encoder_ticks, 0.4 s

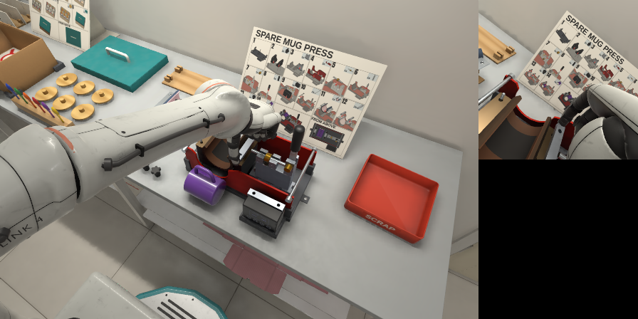R joints 3 3 113 -2 31 -16, 639 -2 141, 0 0 -100, 100 1 0, 64, tips 21 8 176, 21 123 178, 9 62 95, -14 58 84, -30 57 76. Torso joints 408. Base. Camera 223 -234 730, 50 31 -81, 51 -86 -2
2086,2086,3336,2022,2395,1869,64,21,8,176,21,123,178,9,62,95,-14,58,84,-30,57,76,408,0,0,2048

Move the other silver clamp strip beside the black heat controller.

2085,2069,3309,2001,2447,1864,49,22,29,176,23,103,177,9,63,90,-14,59,80,-30,59,72,408,0,0,2048
